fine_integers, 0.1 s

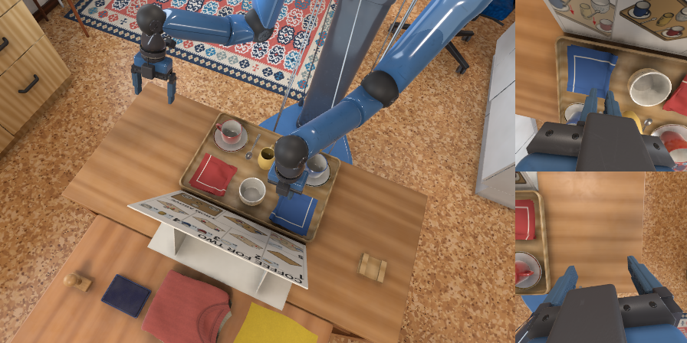R 431 -479 137, 34 0 -94, 17 -98 6, 94. L 545 8 102, 1 11 -99, -1 -99 -11, 17. Base. Camera 891 6 926, -41 -11 -91, -40 91 7
43059,-47948,13663,30503,2708,5308,9395,54546,799,10193,-30276,113,-74,1724,0,0,0

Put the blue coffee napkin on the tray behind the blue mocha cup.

43050,-47977,13652,30501,2706,5305,9395,54232,1006,10886,-30581,109,-66,1223,3,14,3
